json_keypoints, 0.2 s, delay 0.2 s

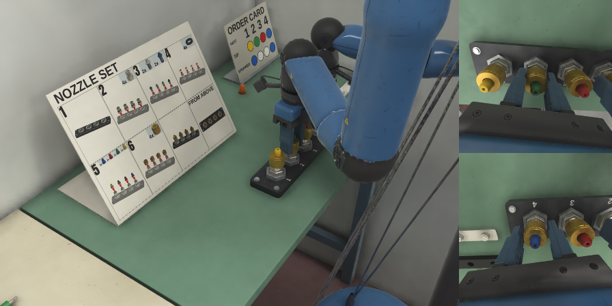R 328 -138 63, 0 0 -100, -14 99 0, 42. L 328 -8 64, -1 0 -100, -12 -99 0, 32. Base. Camera -109 891 812, 44 -65 -62, -82 -57 1
{"right": {"points": [328.3, -138.0, 182.6, 332.6, -168.7, 62.7, 324.0, -107.7, 62.6]}, "left": {"points": [328.3, -8.7, 183.9, 324.6, -34.5, 63.9, 330.6, 17.6, 63.9]}, "base": [0.0, 0.0, 0.000]}

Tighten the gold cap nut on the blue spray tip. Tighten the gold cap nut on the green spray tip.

{"right": {"points": [328.1, -138.0, 182.9, 344.3, -164.5, 62.9, 312.2, -111.9, 62.8]}, "left": {"points": [328.5, -8.9, 182.7, 325.3, -29.5, 62.6, 330.2, 12.5, 62.7]}, "base": [0.2, 0.0, 0.000]}
